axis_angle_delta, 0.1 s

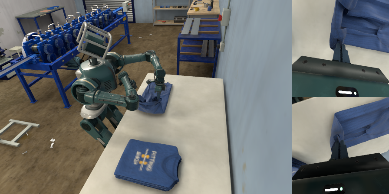R 271 92 956, 34 16 -93, 0 99 17, 4. L 456 85 969, -8 -1 -100, 0 100 -1, 3. Base. Camera 736 -1060 1817, -26 77 -58, 96 27 -7

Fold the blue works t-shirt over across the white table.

right position: 0.0 0.0 0.0; gripper: 0.0
left position: 0.0 0.0 0.0; gripper: 0.0
base: 0.0 0.5 0.0
